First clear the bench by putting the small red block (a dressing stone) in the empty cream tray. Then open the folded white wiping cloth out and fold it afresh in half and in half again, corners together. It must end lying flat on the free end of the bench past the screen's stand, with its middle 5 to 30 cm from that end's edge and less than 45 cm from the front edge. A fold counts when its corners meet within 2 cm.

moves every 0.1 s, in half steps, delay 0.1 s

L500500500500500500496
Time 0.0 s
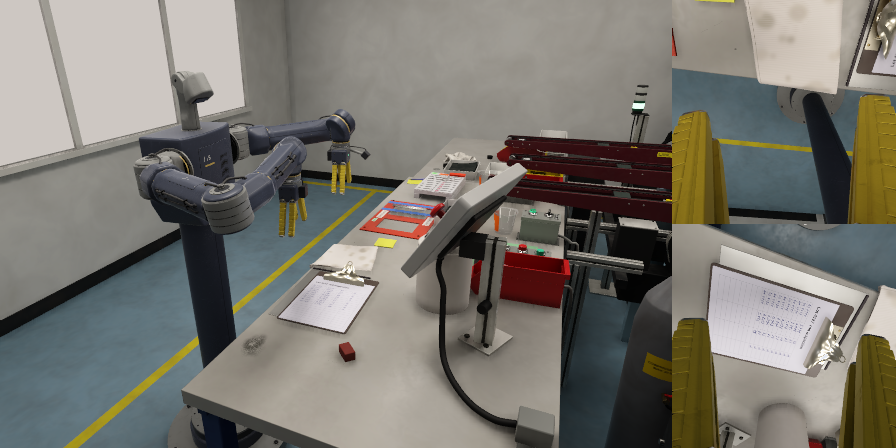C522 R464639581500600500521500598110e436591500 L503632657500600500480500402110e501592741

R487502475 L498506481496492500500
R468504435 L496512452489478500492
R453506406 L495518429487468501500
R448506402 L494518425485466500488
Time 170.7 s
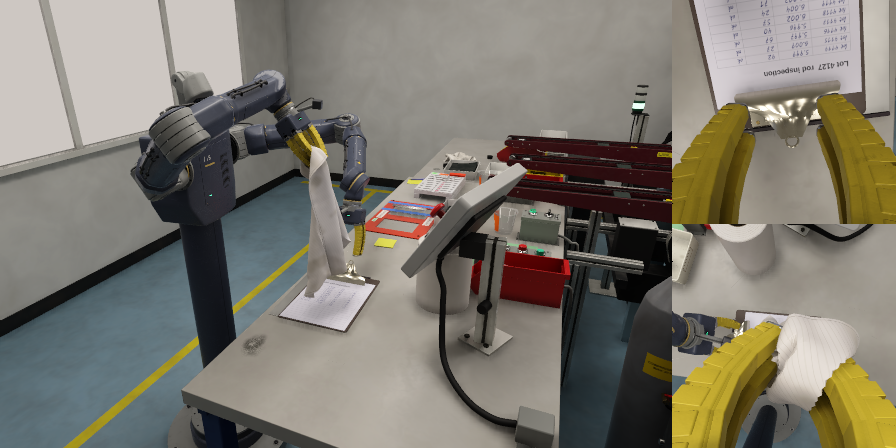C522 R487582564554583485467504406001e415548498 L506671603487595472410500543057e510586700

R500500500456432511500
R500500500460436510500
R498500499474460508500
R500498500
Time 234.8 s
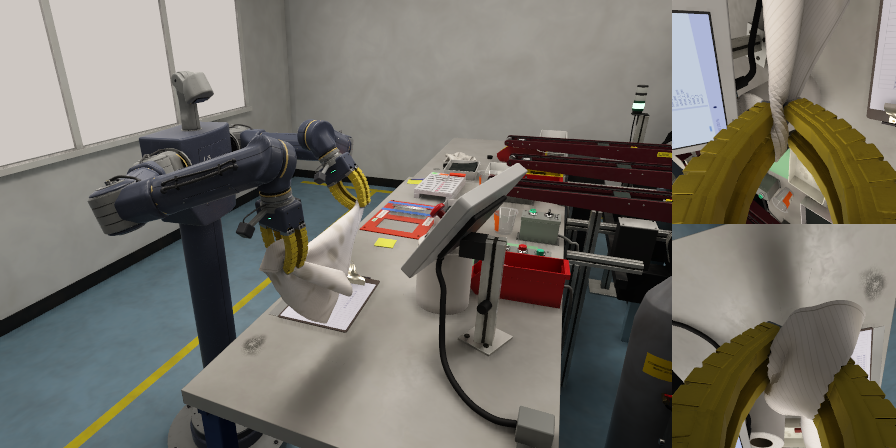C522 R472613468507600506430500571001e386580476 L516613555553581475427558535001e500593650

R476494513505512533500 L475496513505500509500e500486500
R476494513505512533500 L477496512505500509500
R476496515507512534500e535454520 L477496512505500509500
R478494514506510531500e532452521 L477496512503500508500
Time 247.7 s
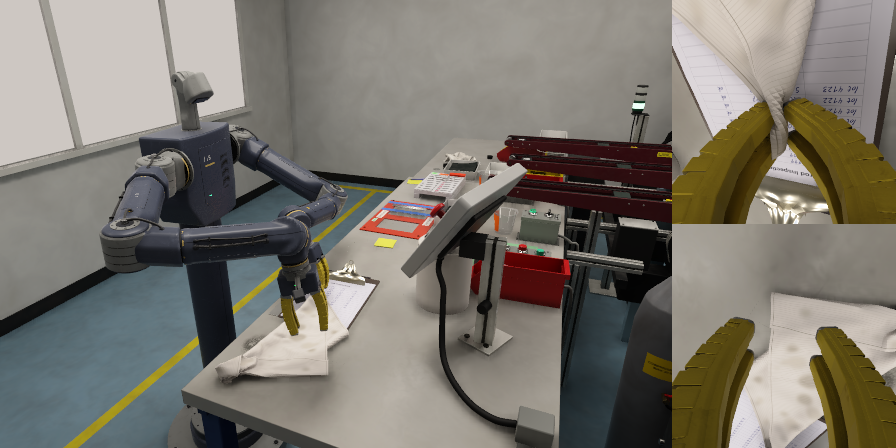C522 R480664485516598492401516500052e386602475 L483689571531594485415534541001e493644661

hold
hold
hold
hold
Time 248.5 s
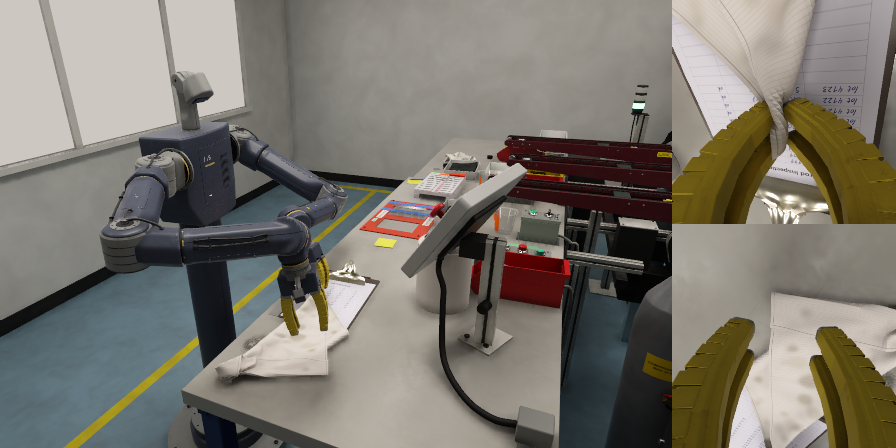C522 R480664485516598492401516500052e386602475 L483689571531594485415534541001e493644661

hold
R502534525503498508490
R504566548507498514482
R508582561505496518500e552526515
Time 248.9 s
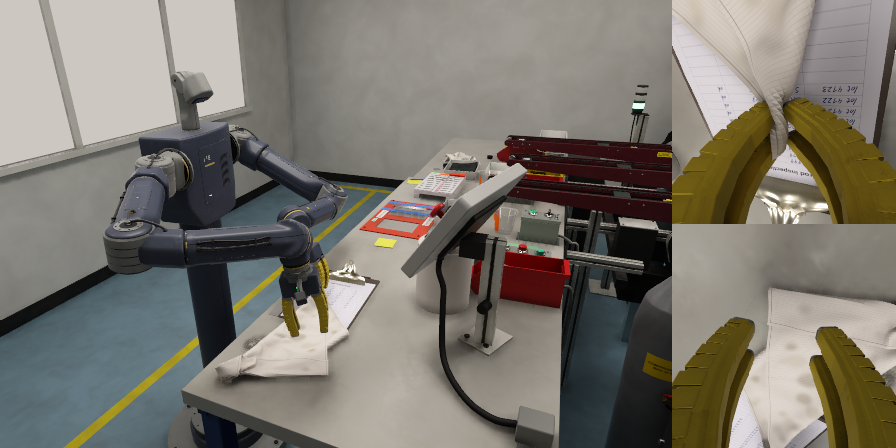C522 R480669489512599494401512500052e387603476 L483689571531594485415534541001e493644661

R507580558505496518474e553526518
R505580557506496516500e553532519
R505576553507498514500
R502560534504498511500
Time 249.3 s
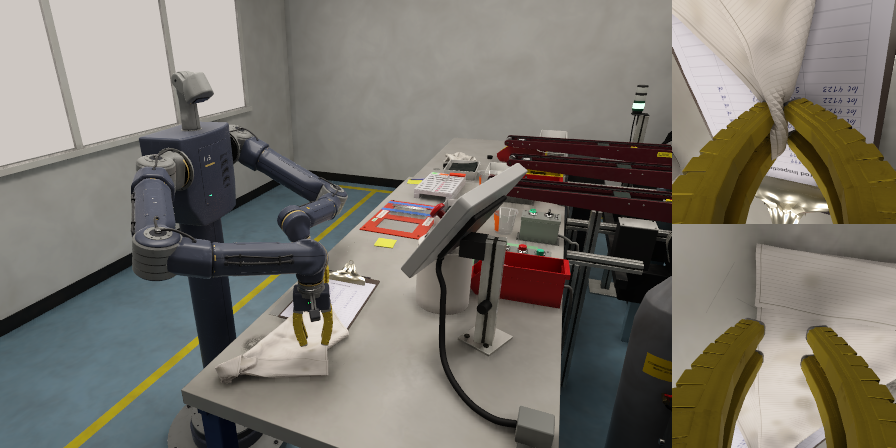C522 R481686501500600498400500497030e399609480 L483689571531594485415534541001e493644661

R501544516
R500536504
R499532502
R500518500
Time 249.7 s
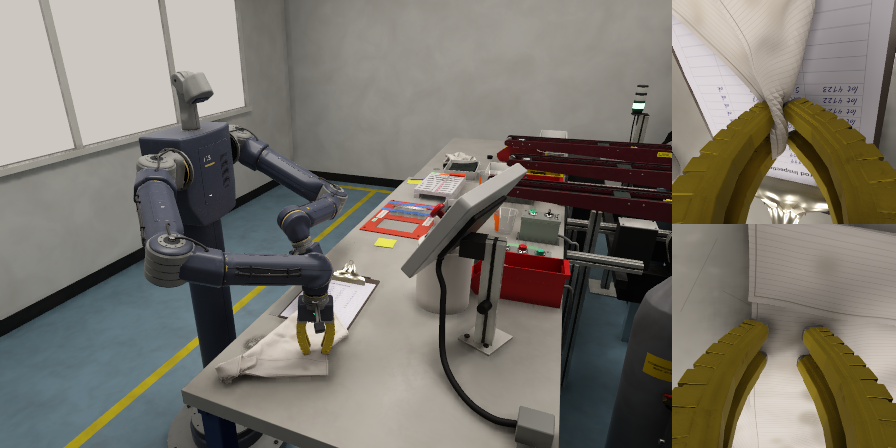C522 R482696505496600500400496497028e404615482 L483689571531594485415534541001e493644661

R499506497
hold
hold
hold
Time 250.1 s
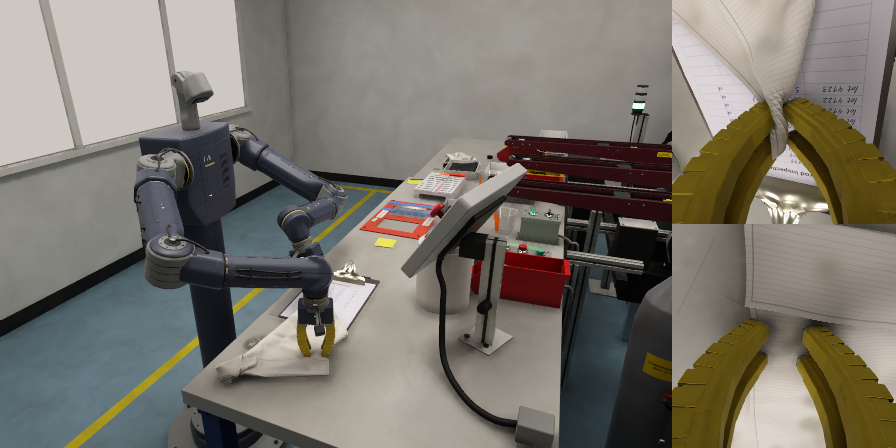C522 R482697504497600500400497497027e404616482 L483689571531594485415534541001e493644661

hold
R499504487
R500504471
R499504458
R501504450
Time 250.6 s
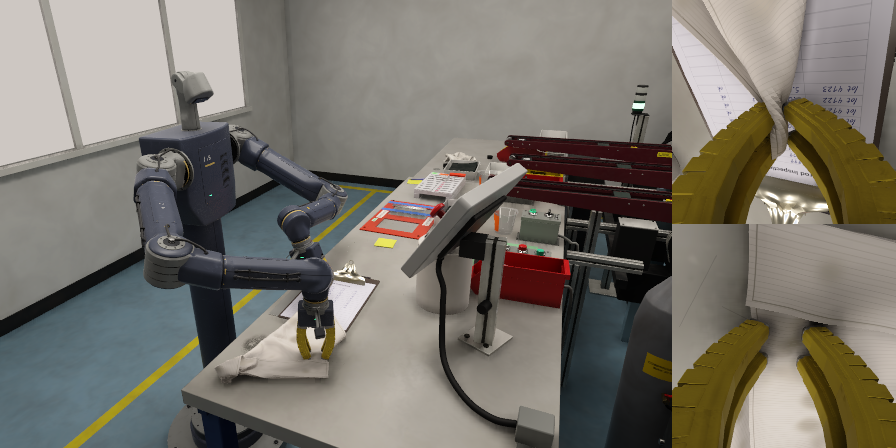C522 R482697501497600500400497497027e403616482 L483689571531594485415534541001e493644661

R502504446
R501504444
R502504442
R502504442
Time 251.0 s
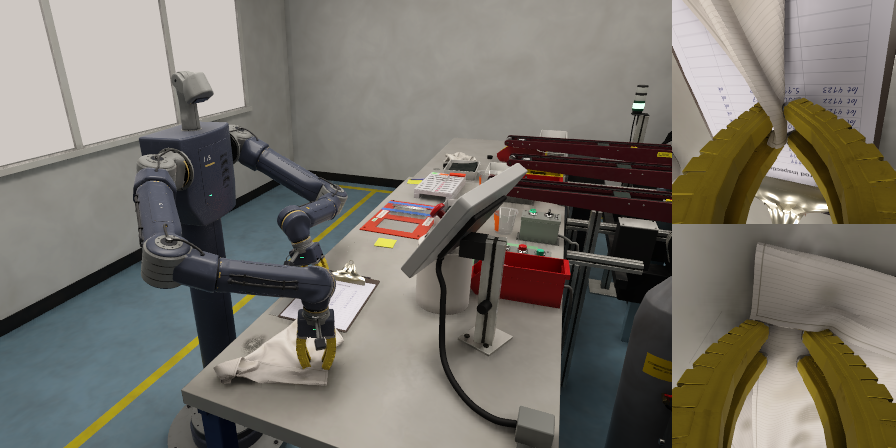C522 R482697490496600500400496497027e402615482 L483689571531594485415534541001e493644661

R501504444
R500504441
R502504442
R501504444
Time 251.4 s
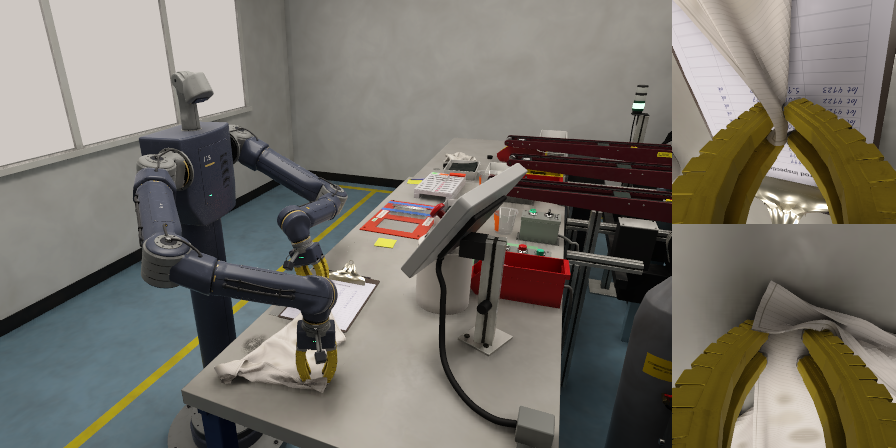C522 R483697478497600500400497496027e402615482 L483689571531594485415534541001e493644661

R501504444
R501502445
R501502463
hold
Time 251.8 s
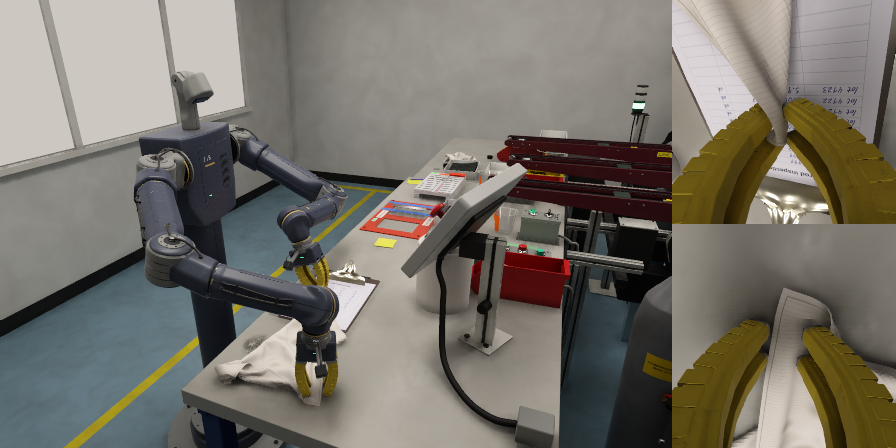C522 R484697468497600500400497497028e404615482 L483689571531594485415534541001e493644661

hold
hold
hold
hold
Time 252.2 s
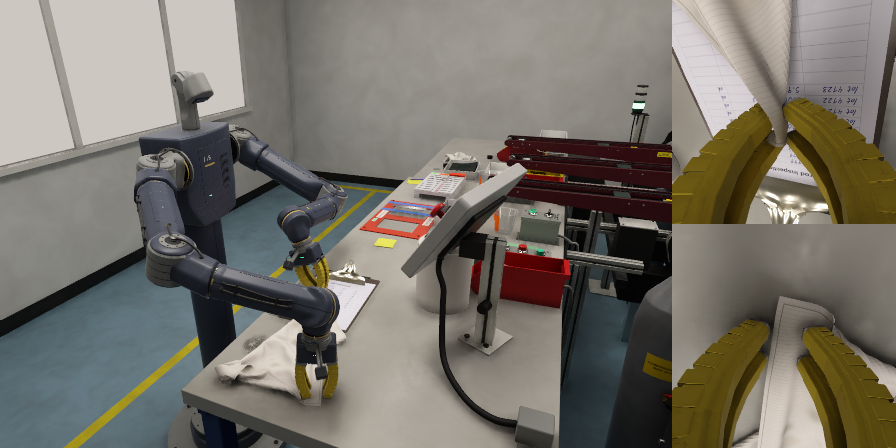C522 R484698467496600500400496497028e404615483 L483689571531594485415534541001e493644661

R499502488
R500502480
R500502476
R500502476
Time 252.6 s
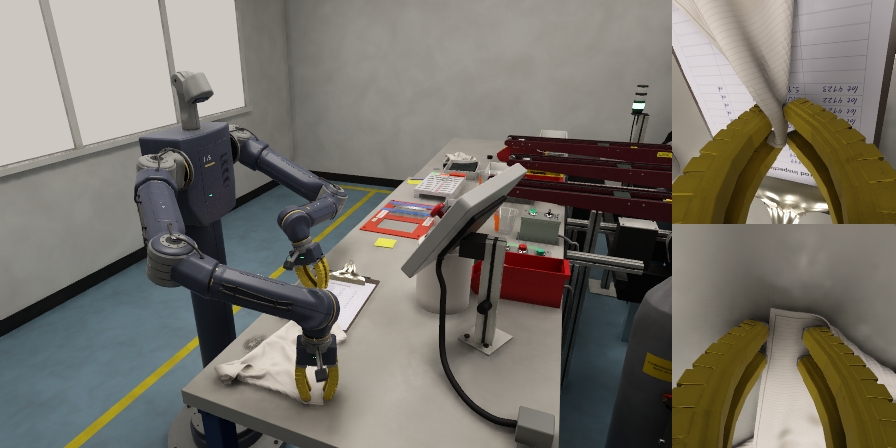C522 R484698465497600500400497497028e405615483 L483689571531594485415534541001e493644661

R500502485
hold
hold
hold
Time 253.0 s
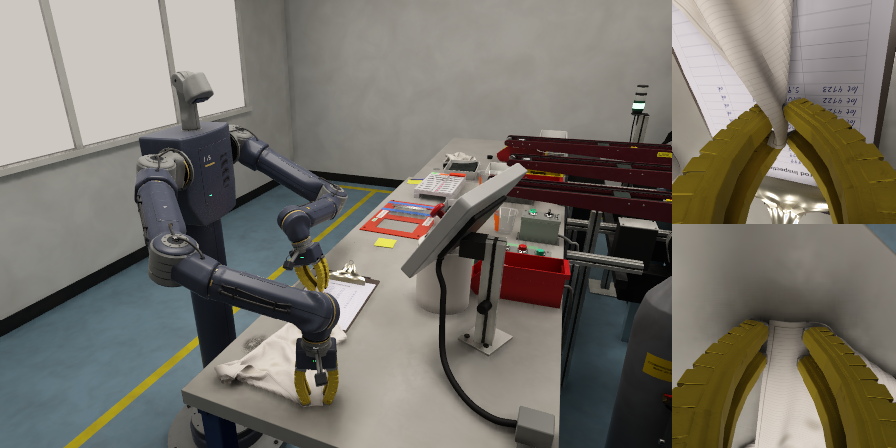C522 R484698462497600500400497497028e405615483 L483689571531594485415534541001e493644661

R500504500
R500506500
hold
hold
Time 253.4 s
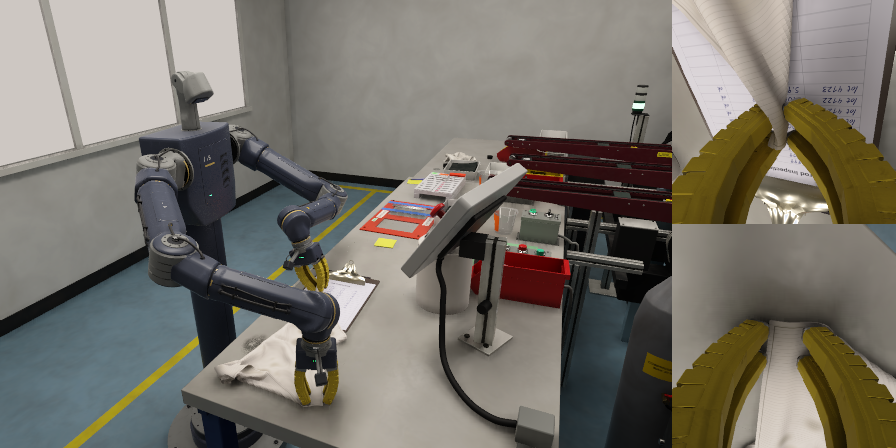C522 R484698462497600500400497497028e405615483 L483689571531594485415534541001e493644661

R500506500500500500490
R500506500500500500490
R500506500500500500490
hold
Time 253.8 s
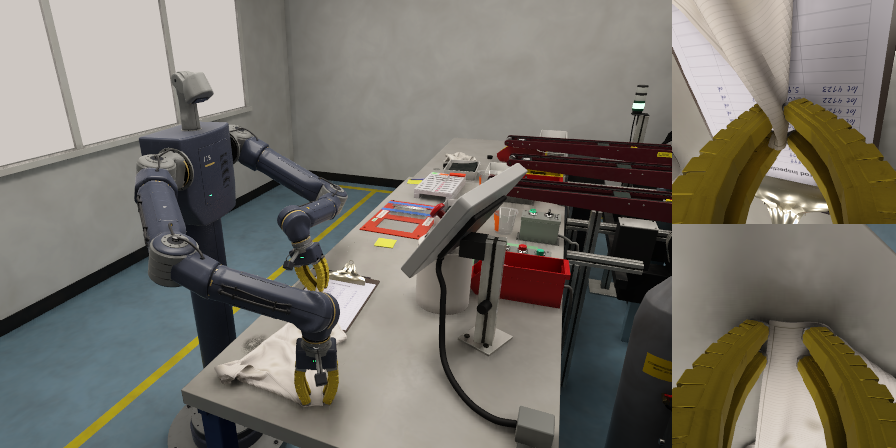C522 R484698462497600500400497497026e405615483 L483689571531594485415534541001e493644661

R498506499500500500490
R498506499499500502490
R500504500499500502492
R500504500500500500493
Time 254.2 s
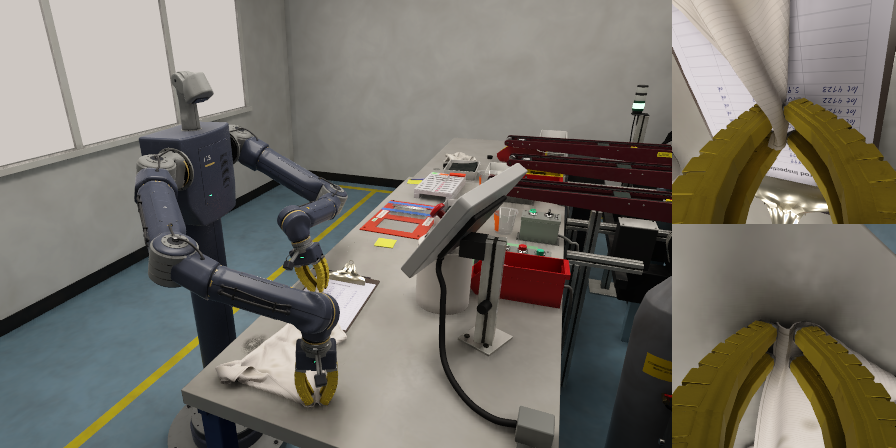C522 R484698462497600499400497497011e405615483 L483689571531594485415534541001e493644661

hold
hold
hold
hold
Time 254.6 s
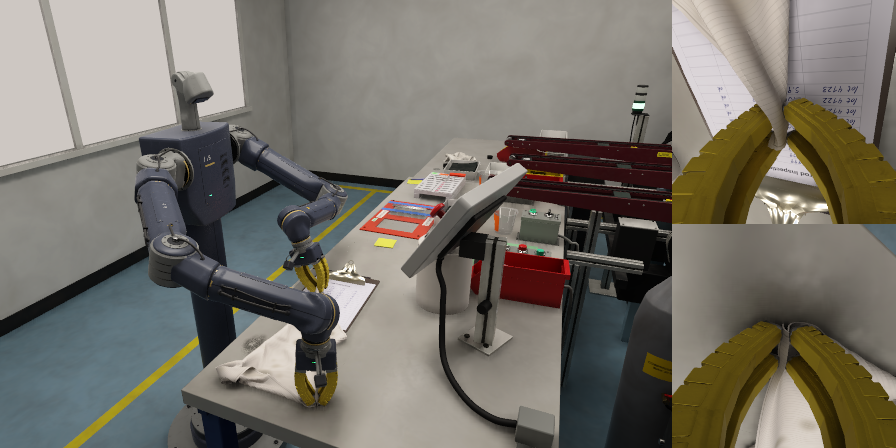C522 R484698462497600500400497497006e405615483 L483689571531594485415534541001e493644661

R501502503
hold
hold
hold
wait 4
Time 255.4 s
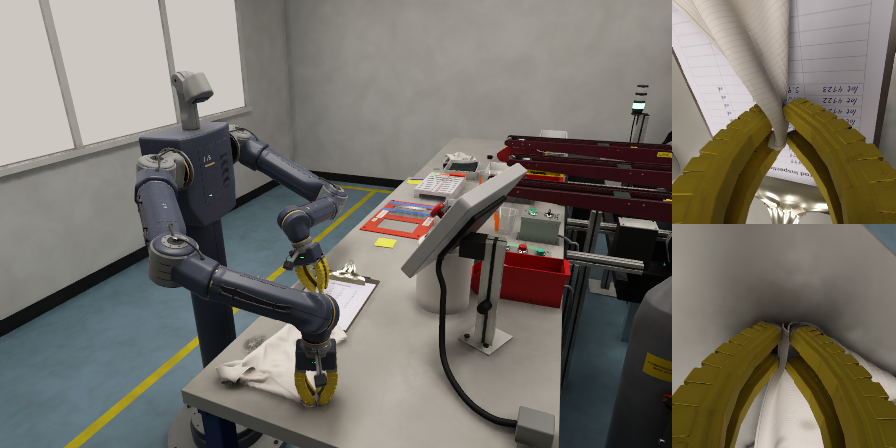C522 R484698462497600499400497497006e405615483 L483689571531594485415534541001e493644661

hold
hold
hold
hold
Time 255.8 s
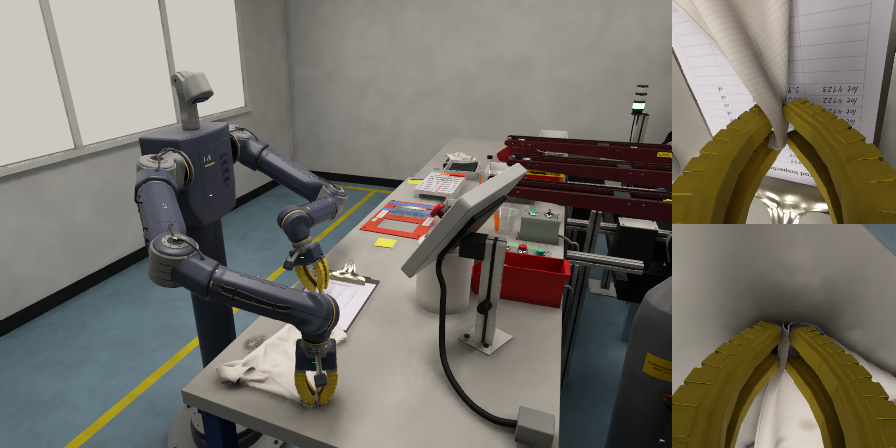C522 R484698462497600499400497497006e405615483 L483689571531594485415534541001e493644661

hold
hold
hold
hold
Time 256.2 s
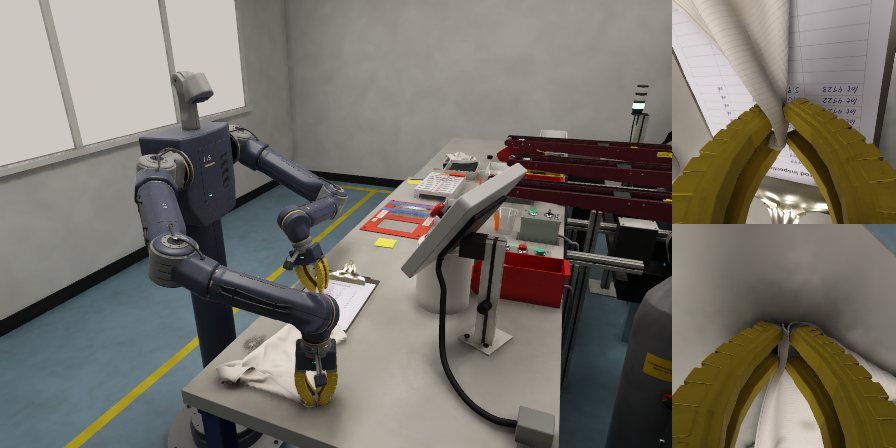C522 R484698462497600499400497497006e405615483 L483689571531594485415534541001e493644661

hold
hold
hold
hold
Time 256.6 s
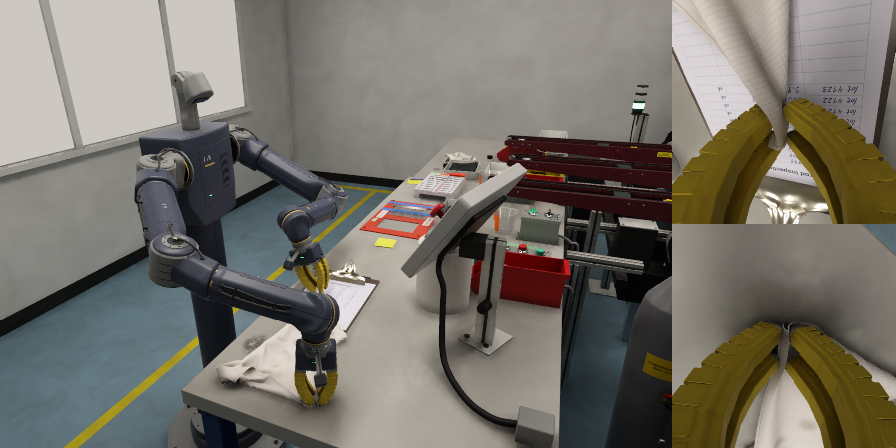C522 R484698462497600499400497497006e405615483 L483689571531594485415534541001e493644661

hold
hold
hold
hold
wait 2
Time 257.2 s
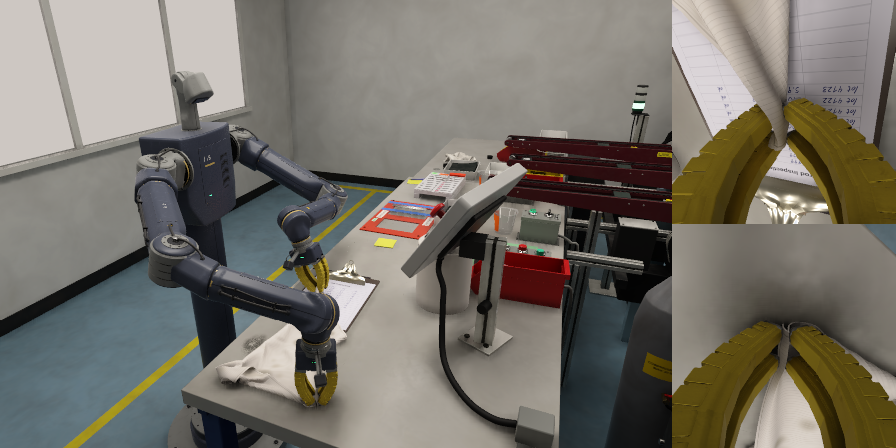C522 R484698462497600499400497497006e405615483 L483689571531594485415534541001e493644661

hold
hold
hold
hold
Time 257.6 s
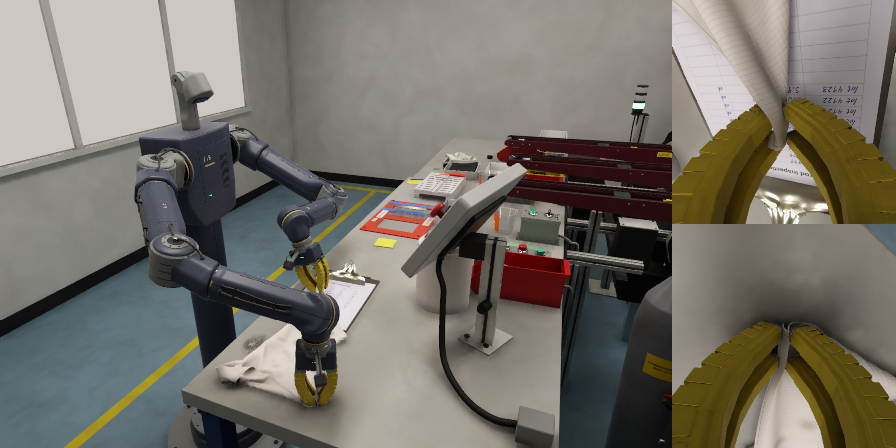C522 R484698462497600499400497497006e405615483 L483689571531594485415534541001e493644661

hold
hold
hold
hold
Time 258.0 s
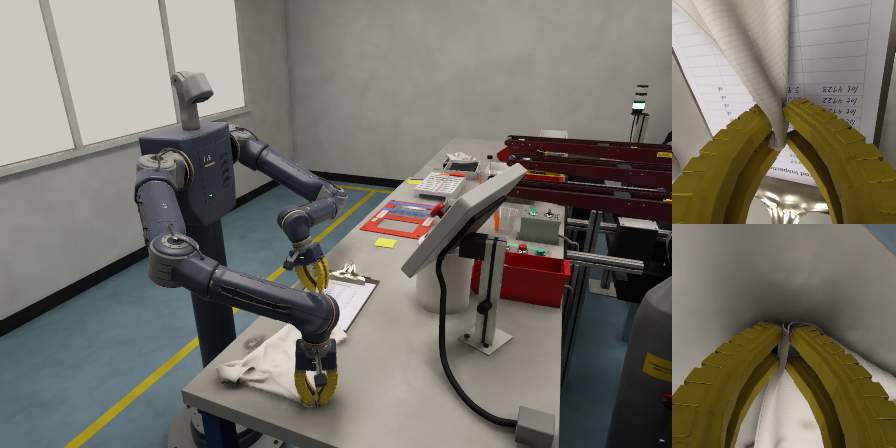C522 R484698462497600499400497497006e405615483 L483689571531594485415534541001e493644661

hold
hold
hold
hold
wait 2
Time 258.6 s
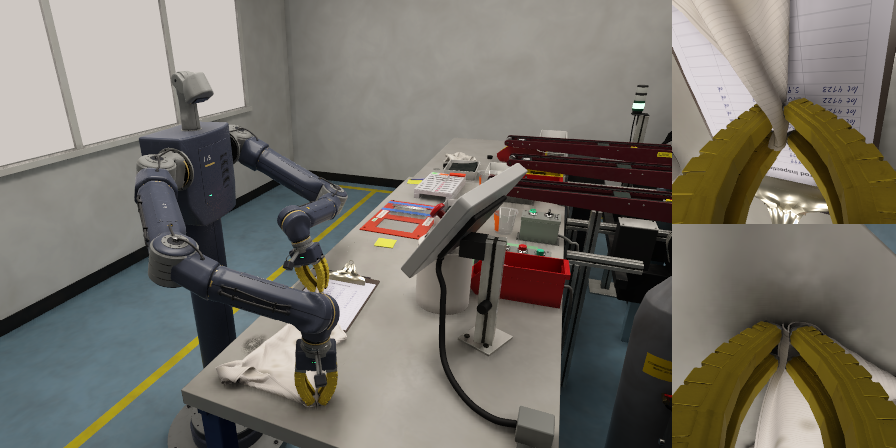C522 R484698462497600499400497497006e405615483 L483689571531594485415534541001e493644661

R502502501500500500510
hold
hold
hold
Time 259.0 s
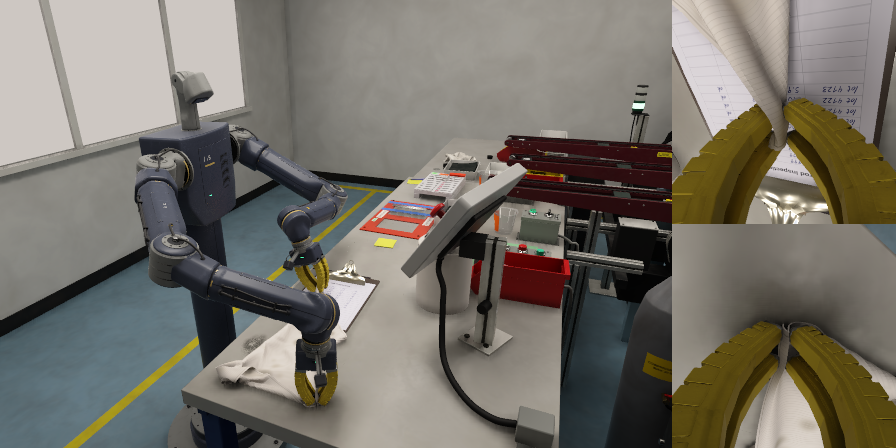C522 R484698462496600499400496497006e405615483 L483689571531594485415534541001e493644661

hold
hold
R499504502502500501491
R499504502500500500491
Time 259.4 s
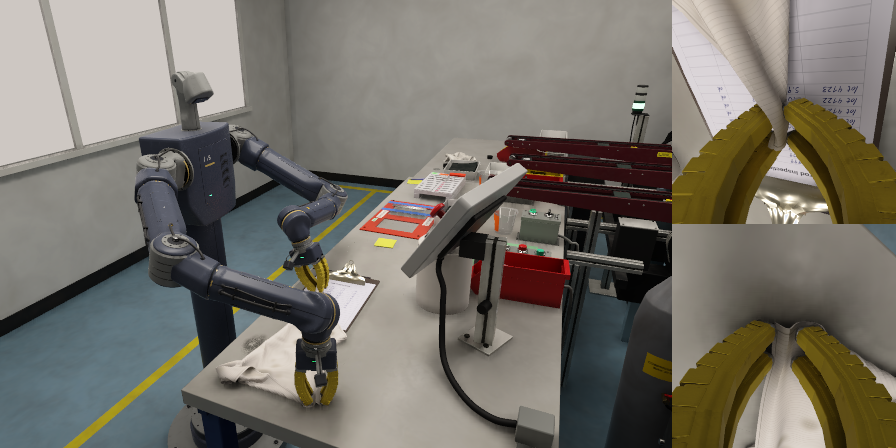C522 R484698462497600499400497497017e405615483 L483689571531594485415534541001e493644661

R502504501500500500491
hold
hold
R499504502500500500494
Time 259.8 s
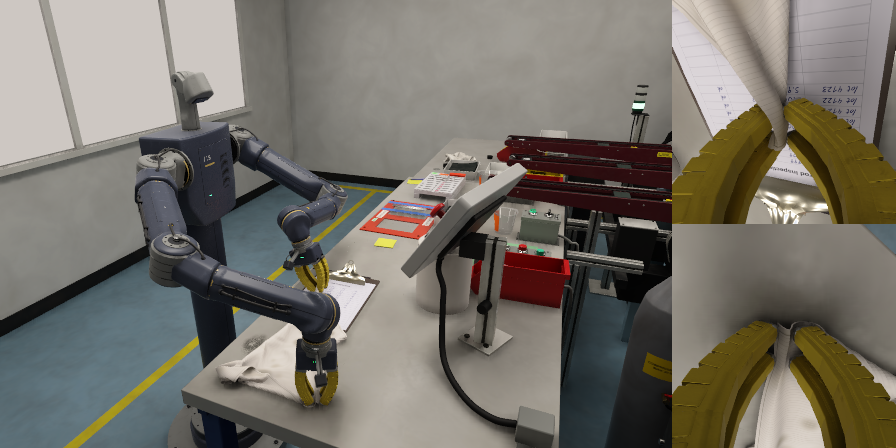C522 R484698462496600500400496497011e406615483 L483689571531594485415534541001e493644661

R499504502500500500495
R499504502500498500495
hold
hold
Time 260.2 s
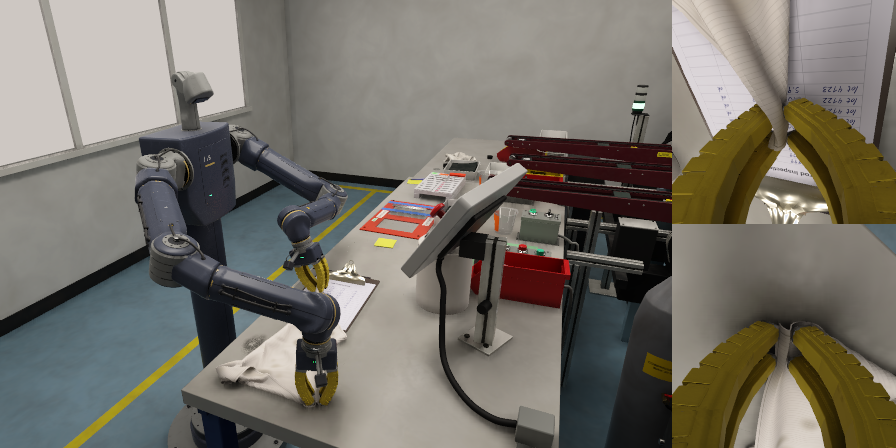C522 R484698462496600500400496497010e406615483 L483689571531594485415534541001e493644661

R502502501
hold
hold
hold
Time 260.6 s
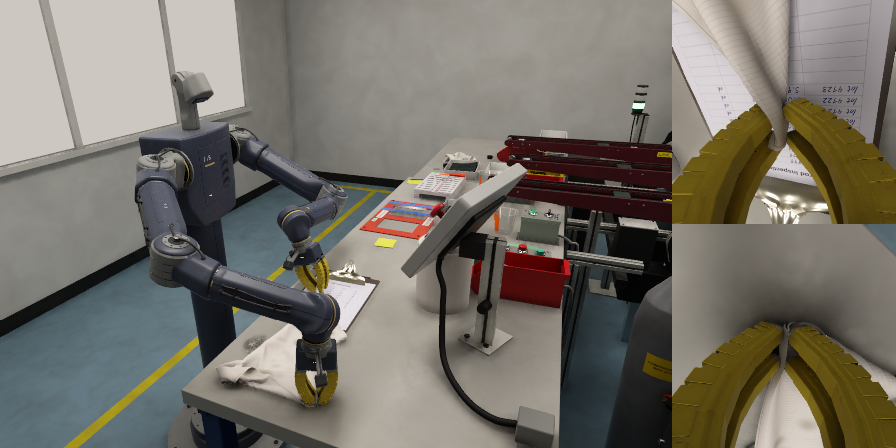C522 R484698462496600500400496497004e406615483 L483689571531594485415534541001e493644661

hold
hold
hold
hold
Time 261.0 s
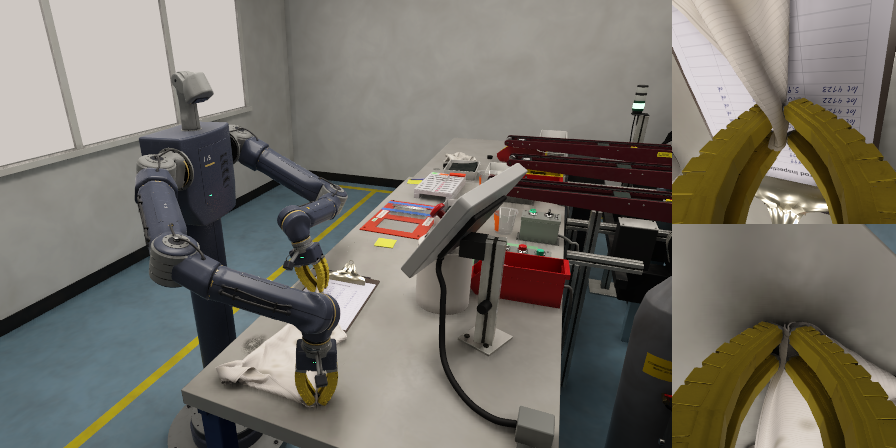C522 R484698462496600500400496497004e406615483 L483689571531594485415534541001e493644661

hold
hold
hold
hold
hold
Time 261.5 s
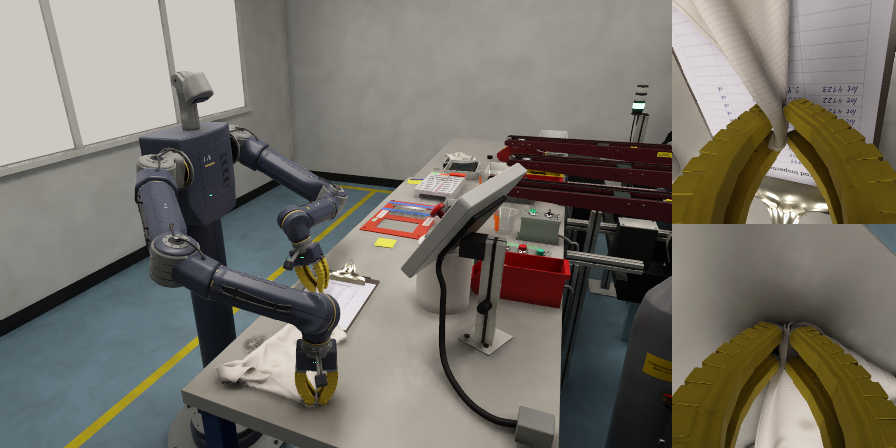C522 R484698462496600500400496497004e406615483 L483689571531594485415534541001e493644661

hold
hold
hold
hold
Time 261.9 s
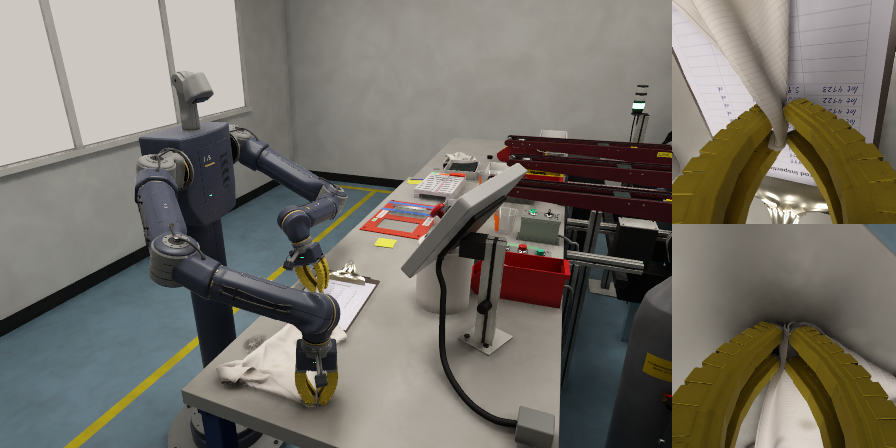C522 R484698462496600500400496497004e406615483 L483689571531594485415534541001e493644661

hold
hold
hold
hold
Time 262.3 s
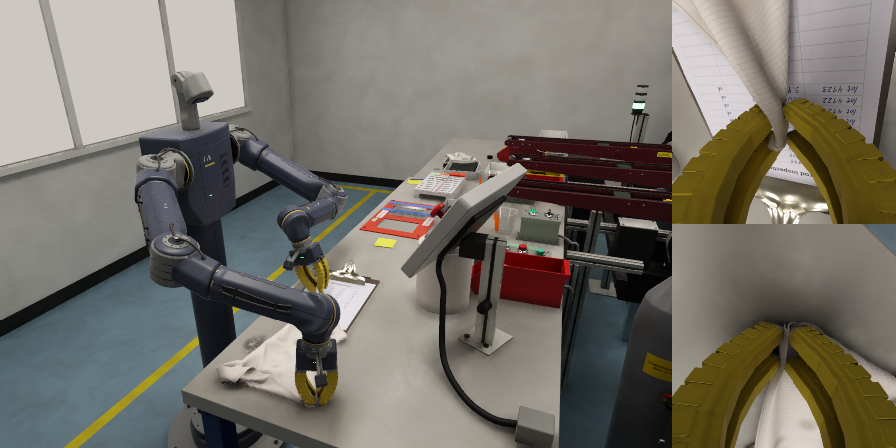C522 R484698462496600500400496497004e406615483 L483689571531594485415534541001e493644661

hold
hold
hold
hold
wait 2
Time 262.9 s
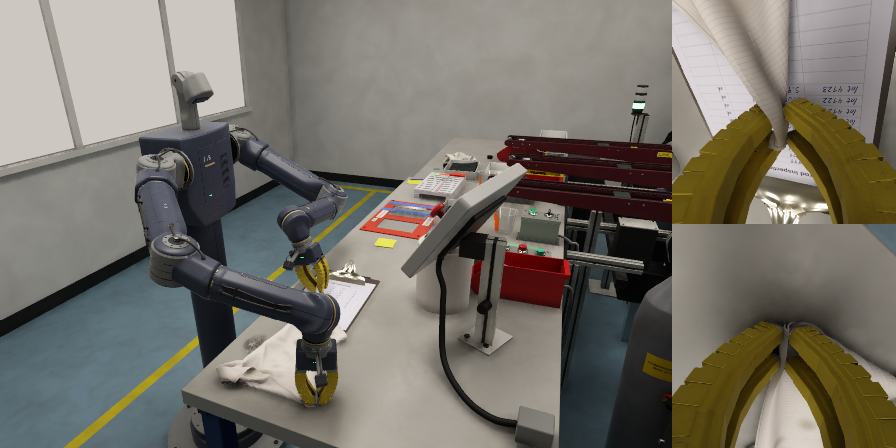C522 R484698462496600500400496497004e406615483 L483689571531594485415534541001e493644661

hold
hold
hold
hold
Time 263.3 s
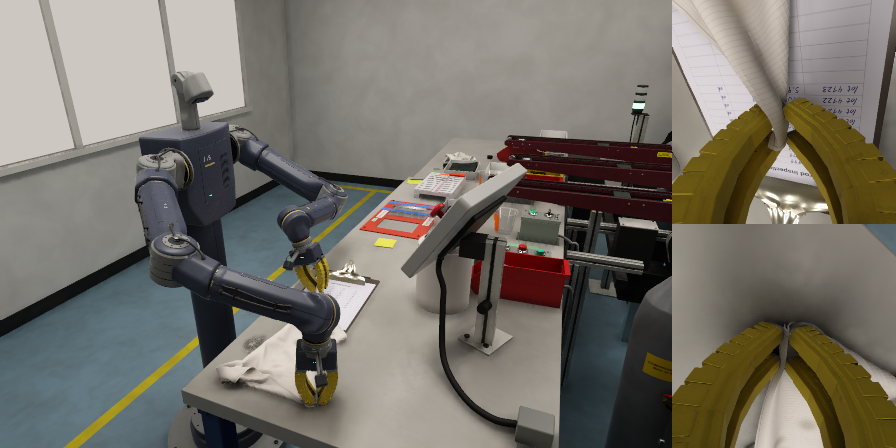C522 R484698462496600500400496497004e406615483 L483689571531594485415534541001e493644661

hold
hold
hold
hold
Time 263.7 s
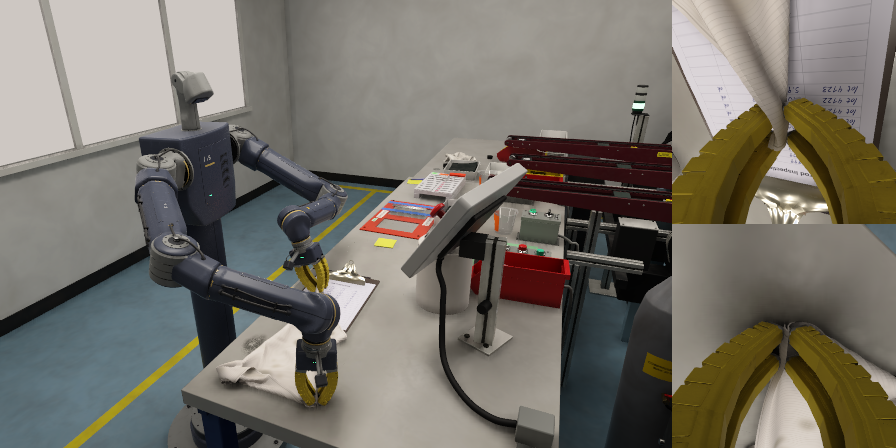C522 R484698462496600500400496497004e406615483 L483689571531594485415534541001e493644661

hold
hold
hold
hold
hold
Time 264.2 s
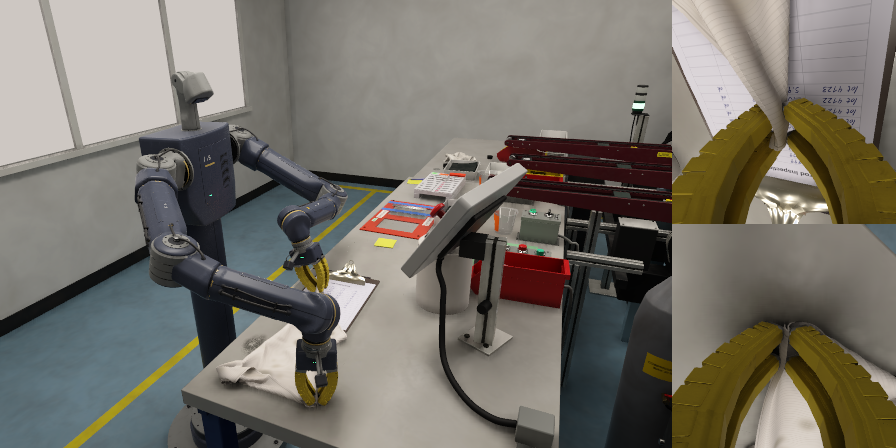C522 R484698462496600500400496497004e406615483 L483689571531594485415534541001e493644661

hold
hold
R502502501500500500512
hold
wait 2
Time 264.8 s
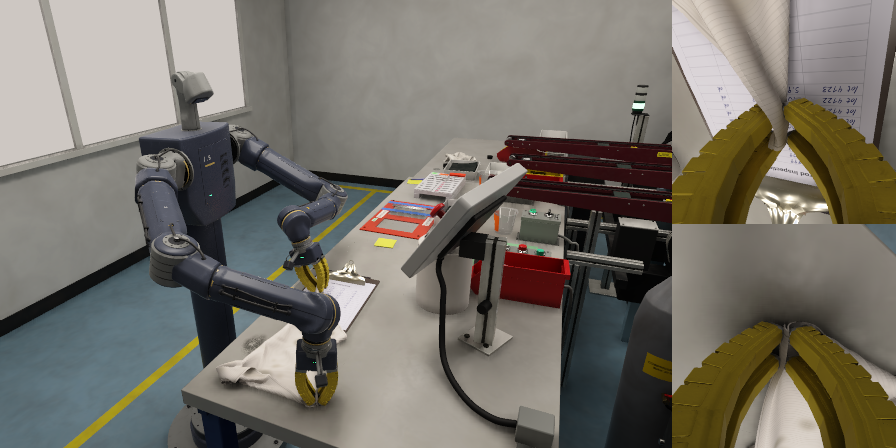C522 R484698462496600500400496497009e406615483 L483689571531594485415534541001e493644661

R499504502500500500491
R499504502501500498491
R500504500501500498491
hold
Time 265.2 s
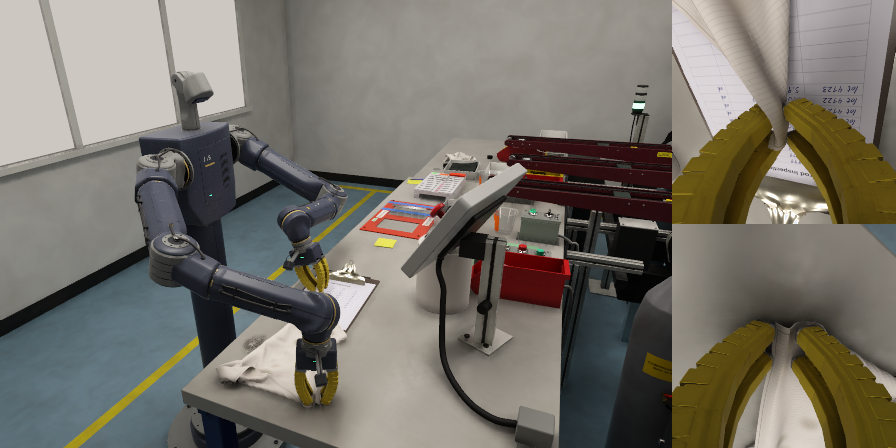C522 R484698462497600500400497497017e405615483 L483689571531594485415534541001e493644661

R501504503500500500495
R501502503500500500495
R501502503500500500495
hold
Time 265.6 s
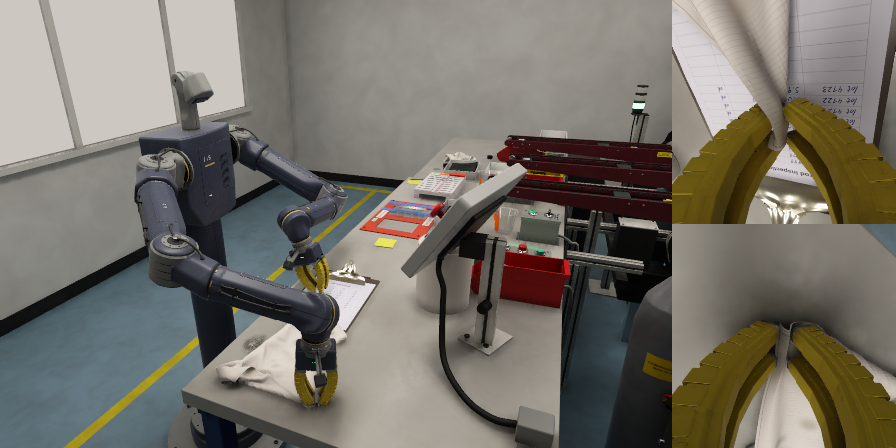C522 R484698462497600500400497497010e405615483 L483689571531594485415534541001e493644661

hold
R502502501
hold
hold
